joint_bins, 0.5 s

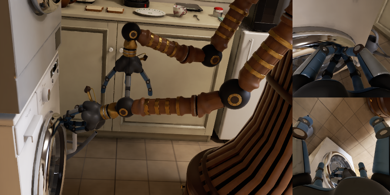R joints 2 15 -14 97 4 -111 -77, 623 -148 662, 0 0 -100, 0 100 0, 195, tips 0 -110 179, 109 0 179, 0 109 179, -109 0 179. L joints -13 18 -4 58 4 -12 122, 872 14 583, 86 -26 -44, 0 -86 51, 0, tips 0 7 175, 8 -3 174, -2 -11 176, -10 -1 176. Torso joints 281. Camera 667 1180 1308, -9 -89 -45, -99 6 9

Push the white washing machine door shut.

128 127 128 130 128 127 128 255 128 128 128 128 128 128 128 128 128 128 128 128 122 110 137 156 120 122 134 0 128 141 135 143 128 139 128 113 139 114 128 140 128
